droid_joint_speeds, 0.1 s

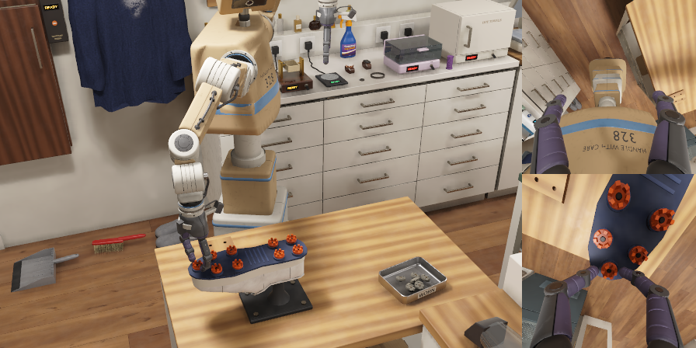R joints 167 64 81 68 31 45 152, 8 -771 988, -1 0 -100, 73 -68 -1, 30, tips 0 -24 146, 0 23 146. L joints 162 -16 -120 78 -39 77 -67, 283 -28 1268, 0 0 -100, 0 -100 0, 126, tips 0 75 146, 0 -74 147. Torso joints 558. Base. Camera 361 -1873 1880, -14 86 -50, 99 14 -4

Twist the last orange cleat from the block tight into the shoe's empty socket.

[0.00, -0.01, 0.00, 0.01, 0.00, 0.00, 0.00, 0.73, 0.000, 0.000, 0.000, 0.000, 0.000, 0.000, 0.00, 0.00, 0.00, 0.00, 0.00, 0.00, 0.00, 0.00, 0.000, 0.000, 0.000, 0.000, 0.000, 0.000, 0.000, 0.000, 0.000, 0.00]
